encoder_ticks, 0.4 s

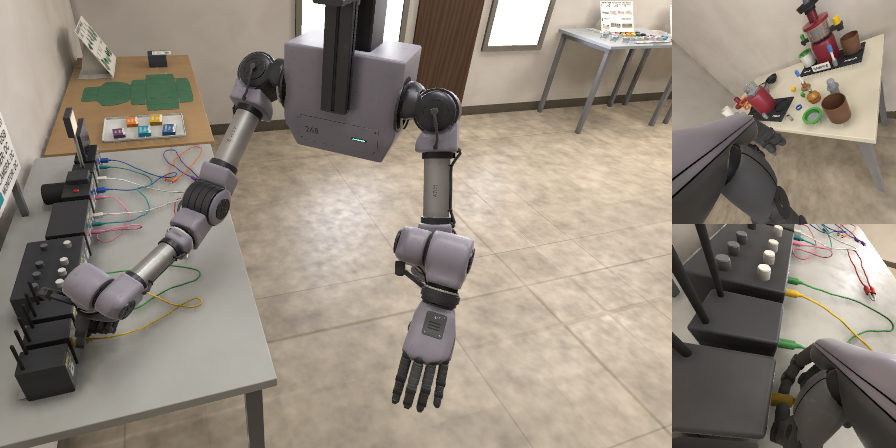R joints 41 4 42 -16 -93 162, 591 -396 31, 43 -11 -90, -86 -36 -36, 2, tips 16 33 108, 22 55 109, 5 45 62, -12 43 56, -28 40 51. L joints 19 13 118 12 -99 6, 522 322 222, 0 0 -100, -100 0 0, 96, tips 15 12 123, 26 -106 124, 5 -106 125, -16 -106 122, -40 -102 103. Torso joints 549. Base. Camera 1072 344 897, -78 -26 -57, -36 93 6
2520,2092,2528,1871,987,3896,2,16,33,108,22,55,109,5,45,62,-12,43,56,-28,40,51,2260,2196,3387,2190,925,2117,96,15,12,123,26,-106,124,5,-106,125,-16,-106,122,-40,-102,103,549,0,0,2048

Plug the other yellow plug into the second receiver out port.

2521,2092,2525,1871,987,3898,6,16,30,109,22,58,110,5,45,62,-12,43,56,-28,40,51,2260,2196,3387,2190,925,2118,96,15,12,123,26,-105,124,5,-106,125,-16,-106,122,-40,-102,103,549,0,0,2048
